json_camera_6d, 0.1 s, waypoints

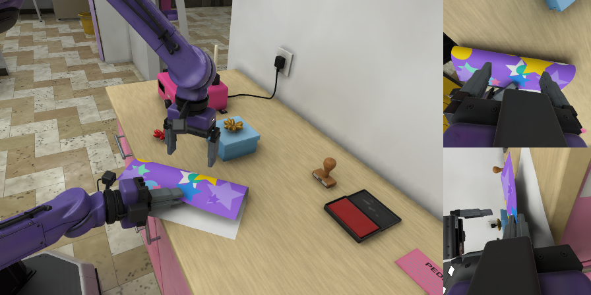R -103 110 649, 86 -6 50, -16 91 39, 5. L -71 15 672, -7 79 60, 93 27 -24, 94. Camera 517, 7 -79 -60
{"right": {"position": [-0.103, 0.110, 0.649], "rotation": [0.481, 0.413, -0.774, -0.157, 0.909, 0.387], "gripper": 0.005}, "left": {"position": [-0.071, 0.015, 0.672], "rotation": [0.356, -0.544, 0.760, 0.932, 0.269, -0.244], "gripper": 0.094}}

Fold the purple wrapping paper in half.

{"right": {"position": [-0.103, 0.110, 0.649], "rotation": [0.481, 0.413, -0.774, -0.157, 0.909, 0.387], "gripper": 0.000}, "left": {"position": [-0.071, 0.015, 0.672], "rotation": [0.358, -0.541, 0.761, 0.931, 0.272, -0.245], "gripper": 0.094}}
